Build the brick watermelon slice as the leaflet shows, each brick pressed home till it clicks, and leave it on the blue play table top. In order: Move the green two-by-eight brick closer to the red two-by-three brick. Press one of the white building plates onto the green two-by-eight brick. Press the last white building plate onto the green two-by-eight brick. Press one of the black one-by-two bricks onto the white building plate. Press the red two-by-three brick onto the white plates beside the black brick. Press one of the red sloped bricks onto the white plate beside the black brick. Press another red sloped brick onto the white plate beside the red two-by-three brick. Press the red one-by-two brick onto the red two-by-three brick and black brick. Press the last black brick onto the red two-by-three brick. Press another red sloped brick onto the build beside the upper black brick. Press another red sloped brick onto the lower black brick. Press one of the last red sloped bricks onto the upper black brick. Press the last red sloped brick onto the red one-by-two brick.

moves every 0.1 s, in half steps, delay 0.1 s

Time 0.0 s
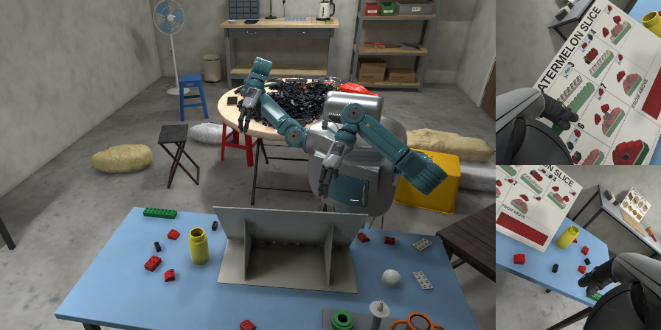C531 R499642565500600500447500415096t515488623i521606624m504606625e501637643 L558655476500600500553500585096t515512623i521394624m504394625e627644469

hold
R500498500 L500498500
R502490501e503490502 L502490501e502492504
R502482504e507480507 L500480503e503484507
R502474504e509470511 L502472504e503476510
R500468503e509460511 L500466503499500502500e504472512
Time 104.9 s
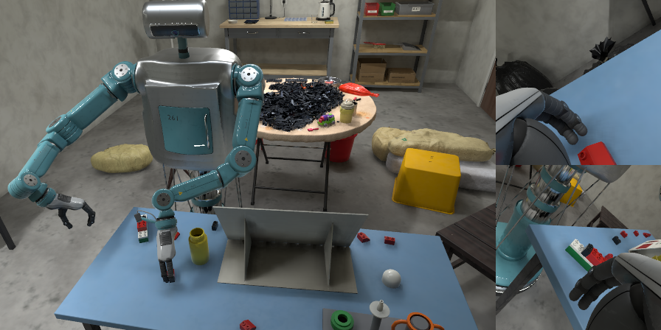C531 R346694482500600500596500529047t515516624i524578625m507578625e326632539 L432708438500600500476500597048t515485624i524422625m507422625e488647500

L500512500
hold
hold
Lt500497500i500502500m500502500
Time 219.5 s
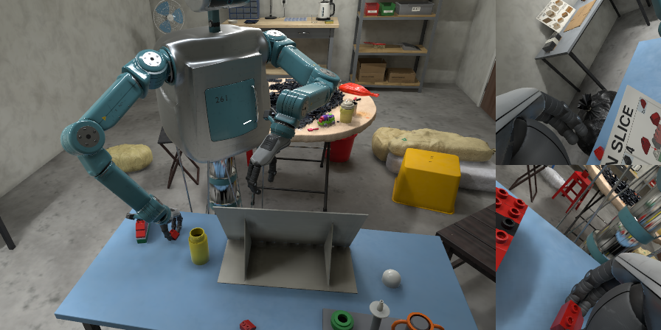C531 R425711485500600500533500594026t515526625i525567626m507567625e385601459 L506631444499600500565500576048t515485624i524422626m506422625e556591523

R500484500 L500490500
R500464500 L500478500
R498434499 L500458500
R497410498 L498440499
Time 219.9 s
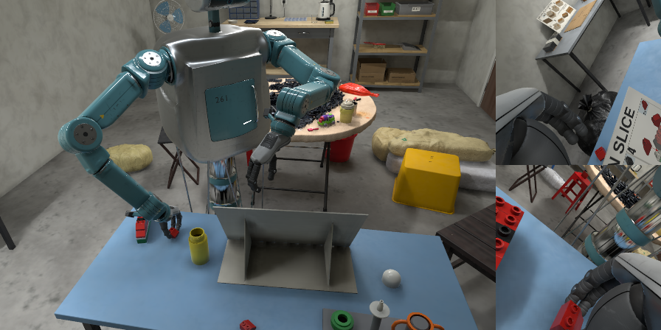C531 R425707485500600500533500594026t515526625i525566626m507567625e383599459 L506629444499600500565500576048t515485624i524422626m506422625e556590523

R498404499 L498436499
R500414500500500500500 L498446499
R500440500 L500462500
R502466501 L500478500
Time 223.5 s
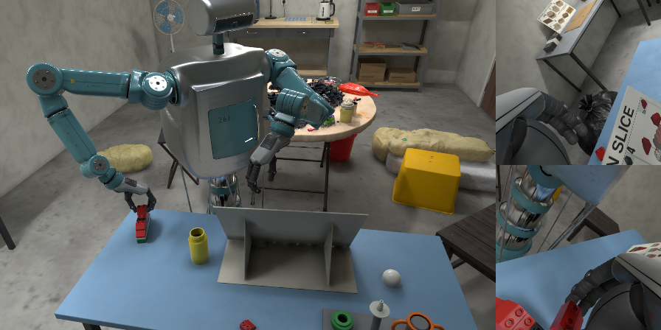C531 R400685488500600502599500516026t516526625i525566626m507567625e352572495 L506630444500600500565501576048t515485624i524422626m506422625e552611519

R490520503
R497520500
R499518502
R500514500
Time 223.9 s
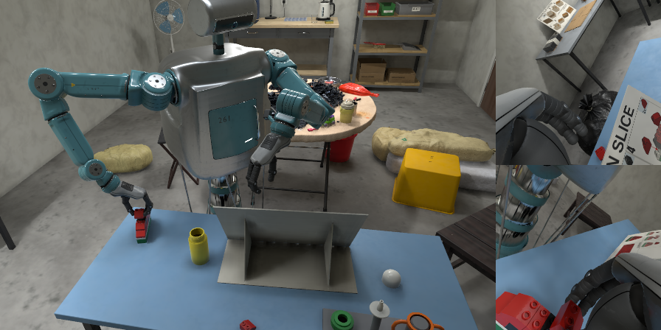C531 R398689489500600502599500511026t516526625i525566626m507567625e350577500 L506631444500600500565500576048t515485624i524422626m506422625e552611519

R500510500
R500508500
hold
R499502502
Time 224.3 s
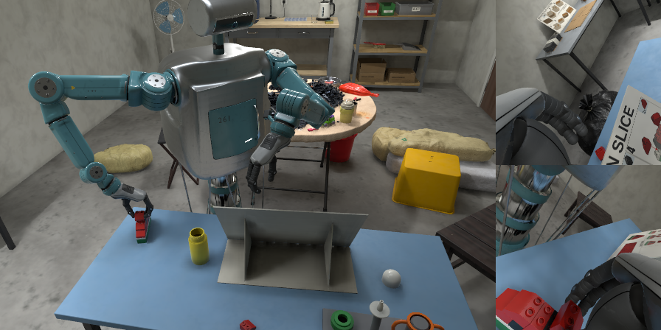C531 R398691489500600502599500511026t516526625i525566626m507567625e350579499 L506631444500600500565500576048t515485624i524422626m506422625e552611519

hold
hold
R500504500499502502500
R499508502497502500500t504523493i497488497
R499508502e495510514
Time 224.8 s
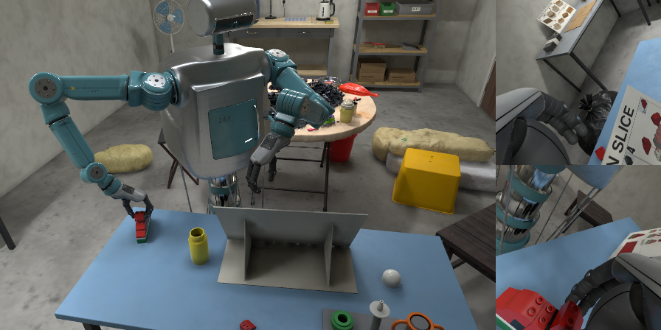C531 R398692489500600502600500510026t516526625i525566626m507567625e350579499 L506631444500600500565500576048t515485624i524422626m506422625e552611519

R500508500e497512508
R502508501e499510502
R502508501
R500504500
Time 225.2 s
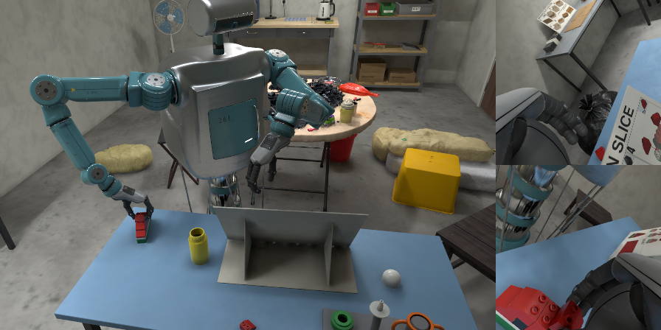C531 R398694489500600501600500510026t518525625i523567626m507566625e349581500 L506631444500600500565500576048t515485624i524422626m506422625e552611519

Rt501523493i499487496m499490496
hold
hold
R500498500
R498492499500498500500t500523493
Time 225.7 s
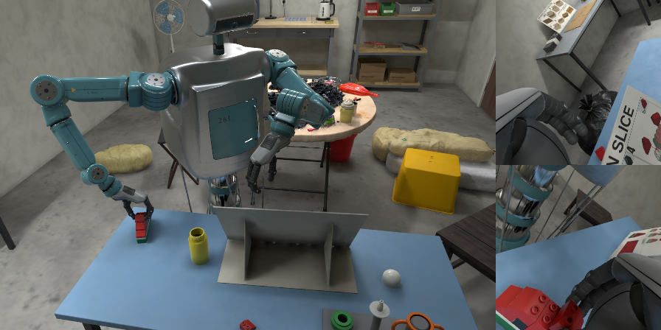C531 R398694489500600501600500510026t517525625i524566626m506566625e349582500 L506630444500600500565501576048t515485624i524422626m506422625e552611519

R500492500500492500500
R501496498500486500500
R503502500500488500500
R501506498
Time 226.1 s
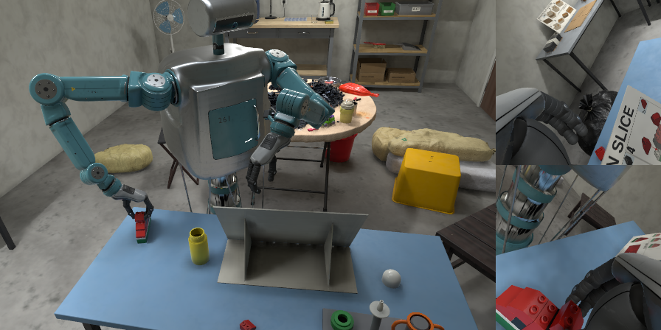C531 R398693489500600501599500515026t516525625i524566626m506566625e350580499 L506630444500600500565500576048t515485624i524422626m506422625e552611519

R500508500
R500508500
hold
hold
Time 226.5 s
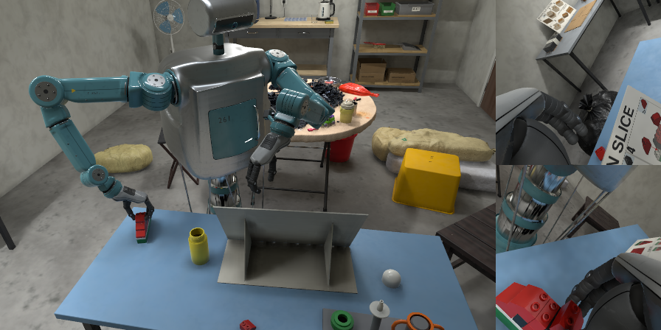C531 R398694489500600501598500518026t516525625i524566626m506566625e350582498 L506630444500600500565500576048t515485624i524422626m506422625e552611519

R500498500
R500492500
R497492500500504500500
R497498500500508500500
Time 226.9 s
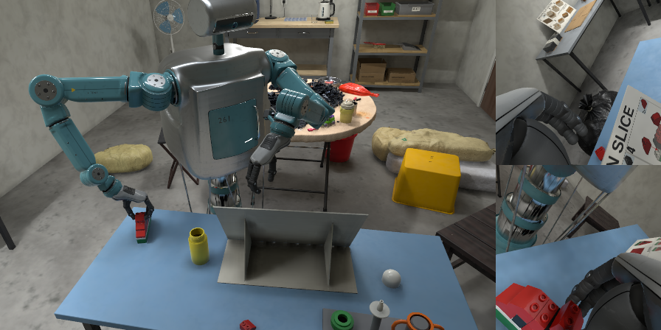C531 R398693489500600501599500517026t516525625i524566626m506566625e350581498 L506631444500600500565500576048t515485624i524422626m506422625e552611519

R499504502
R500506500t500523493
R500506500
R500504500
